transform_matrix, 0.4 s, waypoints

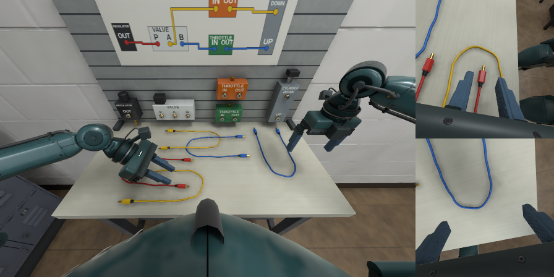R 399 -318 132, 0 0 -100, 0 -100 0, 110. L 336 121 76, -7 -69 -72, -100 7 2, 34. Base. Head 0 45. Camera 111 0 456, 71 0 -70, 0 -100 0
right matrix: 1.000 -0.001 0.000 0.399 -0.001 -1.000 0.000 -0.318 0.000 0.000 -1.000 0.132; gripper: 0.110
left matrix: -0.040 -0.997 -0.067 0.336 -0.715 0.075 -0.695 0.121 0.698 0.020 -0.716 0.076; gripper: 0.034
base: 0.000 0.000 0.000
head: -0.001 0.780

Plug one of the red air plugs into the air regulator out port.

right matrix: 1.000 -0.001 0.000 0.399 -0.001 -1.000 0.000 -0.319 0.000 0.000 -1.000 0.132
left matrix: -0.039 -0.997 -0.067 0.334 -0.717 0.074 -0.693 0.093 0.696 0.021 -0.718 0.015
